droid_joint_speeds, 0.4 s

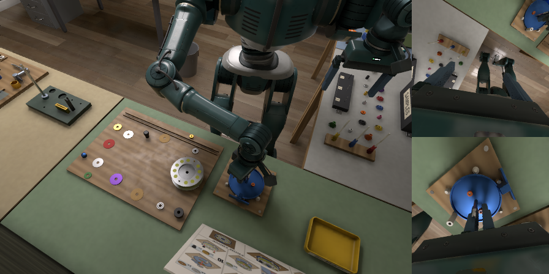R joints 67 12 -81 79 -113 89 10, 475 -7 38, 0 0 -100, 82 -57 0, 10. L joints 98 65 -72 139 -68 103 -102, 279 222 276, 0 0 -100, 0 -100 0, 110. Torso joints 405. Base. Camera 802 -73 681, -58 -10 -81, -19 98 2

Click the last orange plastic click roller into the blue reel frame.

[-0.01, -0.01, -0.01, -0.02, -0.01, -0.02, -0.01, 1.00, 0.00, 0.00, 0.00, 0.00, 0.00, 0.00, 0.00, 0.00, 0.000, 0.000, 0.000, 0.000]
